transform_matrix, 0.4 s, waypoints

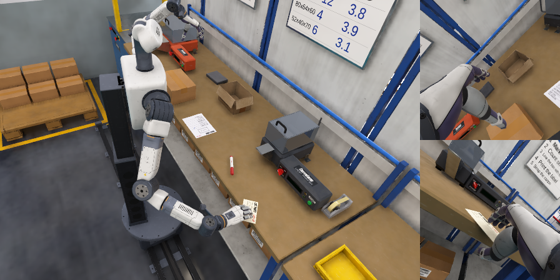R 386 -534 864, 62 12 -78, 76 15 63, 61, tips 15 9 125, 21 86 125, 4 86 125, -12 86 122, -28 85 109. L 382 405 1347, 0 0 -100, -100 0 0, 96, tips 15 12 123, 21 -106 124, 4 -106 125, -13 -107 122, -28 -104 102. Base. Camera -56 -1154 2055, 26 67 -69, 95 -31 6
right matrix: -0.198 0.763 0.616 0.386 0.980 0.154 0.124 -0.534 0.000 0.628 -0.778 0.864; gripper: 0.061; thumb: 0.015 0.009 0.125; index: 0.021 0.086 0.125; middle: 0.004 0.086 0.125; ring: -0.012 0.086 0.122; little: -0.028 0.085 0.109
left matrix: -0.001 -1.000 0.000 0.382 -1.000 0.001 -0.001 0.405 0.001 0.000 -1.000 1.347; gripper: 0.096; thumb: 0.015 0.012 0.123; index: 0.021 -0.106 0.124; middle: 0.004 -0.106 0.125; ring: -0.013 -0.107 0.122; little: -0.028 -0.104 0.102
base: 0.000 0.000 0.000

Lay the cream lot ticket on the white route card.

right matrix: -0.197 0.558 0.806 0.391 0.980 0.111 0.163 -0.539 0.002 0.823 -0.569 0.863; gripper: 0.041; thumb: 0.015 0.020 0.125; index: 0.021 0.072 0.125; middle: 0.004 0.072 0.126; ring: -0.012 0.073 0.122; little: -0.028 0.074 0.109
